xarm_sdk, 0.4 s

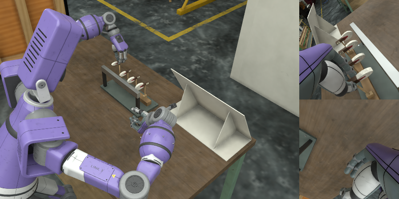R 426 -55 223, -28 96 -8, -6 -10 -99, 31, tips 15 24 124, 23 69 125, 6 70 125, -10 40 66. L 544 403 172, -1 0 -100, -28 96 0, 5, tips 16 -36 125, 24 -56 126, 6 -56 125, -10 -43 56. Base. Camera 51 -948 1173, 33 67 -67, 90 -44 2
right.set_servo_cartesian([425.7, -54.5, 223.1, -94.3, 4.8, 16.0])
right.set_gripper_position(271)
right.move_thumb(15.1, 24.1, 124.1)
right.move_index(23.4, 69.5, 125.0)
right.move_middle(5.9, 70.0, 125.0)
right.move_ring(-9.8, 40.4, 66.1)
left.set_servo_cartesian([544.4, 403.0, 172.4, 179.9, -0.6, -163.5])
left.set_gripper_position(45)
left.move_thumb(16.0, -36.2, 124.6)
left.move_index(24.2, -56.1, 125.6)
left.move_middle(5.9, -56.5, 125.1)
left.move_ring(-9.8, -43.4, 55.6)
base.move(0.0, 0.0, 0.0)

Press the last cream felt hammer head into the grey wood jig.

right.set_servo_cartesian([425.7, -54.4, 223.1, -94.3, 4.8, 16.0])
right.set_gripper_position(272)
right.move_thumb(15.3, 24.0, 124.1)
right.move_index(23.3, 69.4, 125.0)
right.move_middle(5.9, 69.3, 125.2)
right.move_ring(-9.8, 40.4, 65.4)
left.set_servo_cartesian([546.1, 403.5, 161.5, 180.4, 0.8, -163.7])
left.set_gripper_position(0)
left.move_thumb(19.3, -57.4, 116.5)
left.move_index(22.0, -44.6, 121.8)
left.move_middle(6.1, -47.3, 121.1)
left.move_ring(-9.8, -43.5, 55.6)
base.move(0.1, 0.1, 0.0)
